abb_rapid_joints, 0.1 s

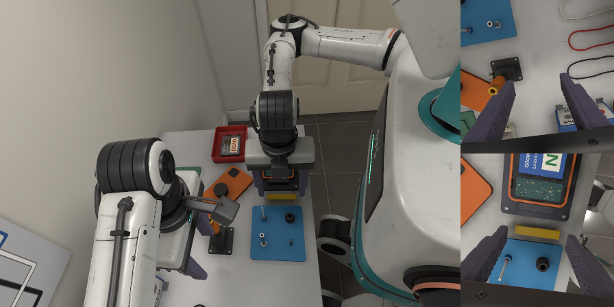R joints 88 17 -81 121 93 -98 -2, 300 -20 44, 0 0 -100, -96 -27 0, 83. L joints 102 47 -79 114 107 -105 84, 385 190 142, 0 0 -100, -24 97 0, 65. Torso joints 202. Base. Camera 206 285 601, 36 -53 -77, -92 -35 -18
T_ROB_R: MoveAbsJ [88.0,17.0,-81.0,120.9,92.7,-98.2,-1.6], vmax, fine, tool0;
T_ROB_R: g_MoveTo 83.2;
T_ROB_L: MoveAbsJ [102.4,46.9,-78.7,114.0,106.6,-105.0,83.9], vmax, fine, tool0;
T_ROB_L: g_MoveTo 64.6;
Set_torso [202.3];
Set_base [0.0,0.0,0.0];

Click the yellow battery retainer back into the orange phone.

T_ROB_R: MoveAbsJ [87.6,17.3,-81.4,121.1,92.1,-97.9,-1.9], vmax, fine, tool0;
Set_base [-0.1,0.0,0.0];
